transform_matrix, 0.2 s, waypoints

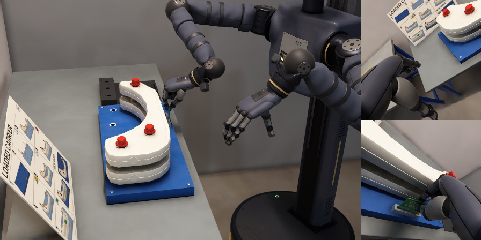R 516 -173 89, 18 -24 -96, 79 -55 28, 0, tips 14 43 124, 17 52 125, 7 45 63, -10 43 56, -22 41 51. L 579 355 257, 0 0 -100, -94 35 0, 96, tips 15 12 123, 21 -106 124, 4 -106 125, -13 -107 122, -28 -104 102. Base. Camera 1308 1228 903, -45 -76 -47, -86 51 1
right matrix: 0.593 0.786 0.175 0.516 0.800 -0.550 -0.239 -0.173 -0.091 0.282 -0.955 0.089; gripper: 0.000; thumb: 0.014 0.043 0.124; index: 0.017 0.052 0.125; middle: 0.007 0.045 0.063; ring: -0.010 0.043 0.056; little: -0.022 0.041 0.051
left matrix: -0.346 -0.938 0.001 0.579 -0.938 0.346 -0.001 0.355 0.000 -0.002 -1.000 0.257; gripper: 0.096; thumb: 0.015 0.012 0.123; index: 0.021 -0.106 0.124; middle: 0.004 -0.106 0.125; ring: -0.013 -0.107 0.122; little: -0.028 -0.104 0.102
base: 0.000 0.000 0.000

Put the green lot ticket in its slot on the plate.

right matrix: 0.594 0.782 0.189 0.516 0.802 -0.558 -0.212 -0.171 -0.060 0.277 -0.959 0.086; thumb: 0.024 0.081 0.101; index: 0.024 0.017 0.101; ring: -0.011 0.043 0.056; little: -0.021 0.041 0.051
left matrix: -0.346 -0.938 0.002 0.579 -0.938 0.346 -0.002 0.355 0.001 -0.002 -1.000 0.257
